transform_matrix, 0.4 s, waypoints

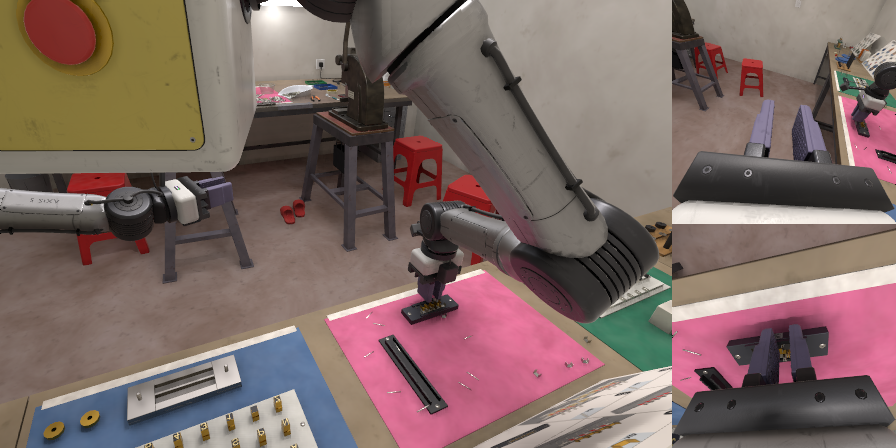R 253 -469 33, 0 0 -100, 32 -95 0, 15. L 371 -43 221, 56 -83 0, -83 -56 0, 24. Base. Camera -339 -189 554, 86 -11 -51, -10 -99 3
right matrix: 0.948 0.319 -0.004 0.253 0.319 -0.948 0.004 -0.469 -0.002 -0.005 -1.000 0.033; gripper: 0.015
left matrix: -0.002 -0.832 0.555 0.371 0.000 -0.555 -0.832 -0.043 1.000 -0.002 0.001 0.221; gripper: 0.024
base: 0.000 0.000 0.000

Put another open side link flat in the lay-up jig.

right gripper: 0.009
